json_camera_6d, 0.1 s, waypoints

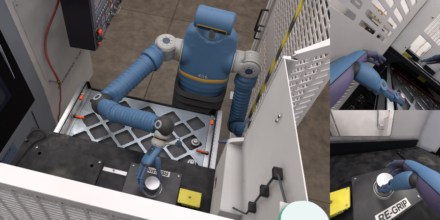R -28 299 1316, 24 92 32, -85 36 -39, 68, tips 6 32 147, 24 126 137, 7 103 142, -11 100 137. L 309 215 1581, -95 26 -17, -30 -72 62, 116, tips 15 27 139, 23 -111 142, 6 -111 142, -11 -111 137. Camera 1460, 7 -62 -78
{"right": {"position": [-0.028, 0.299, 1.316], "rotation": [0.475, 0.178, -0.862, -0.846, 0.360, -0.392], "gripper": 0.068, "thumb": [0.006, 0.032, 0.147], "index": [0.024, 0.126, 0.137], "middle": [0.007, 0.103, 0.142], "ring": [-0.011, 0.100, 0.137]}, "left": {"position": [0.309, 0.215, 1.581], "rotation": [-0.039, -0.643, -0.765, -0.303, -0.722, 0.622], "gripper": 0.116, "thumb": [0.015, 0.027, 0.139], "index": [0.023, -0.111, 0.142], "middle": [0.006, -0.111, 0.142], "ring": [-0.011, -0.111, 0.137]}}

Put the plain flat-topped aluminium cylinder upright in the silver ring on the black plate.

{"right": {"position": [-0.029, 0.306, 1.325], "rotation": [0.476, 0.176, -0.862, -0.846, 0.358, -0.395], "gripper": 0.052, "thumb": [0.011, 0.066, 0.139], "index": [0.024, 0.126, 0.137], "middle": [0.006, 0.088, 0.142], "ring": [-0.010, 0.084, 0.137]}, "left": {"position": [0.309, 0.215, 1.581], "rotation": [-0.038, -0.643, -0.765, -0.303, -0.722, 0.622], "gripper": 0.116, "thumb": [0.015, 0.027, 0.139], "index": [0.023, -0.111, 0.142], "middle": [0.006, -0.111, 0.142], "ring": [-0.011, -0.111, 0.137]}}
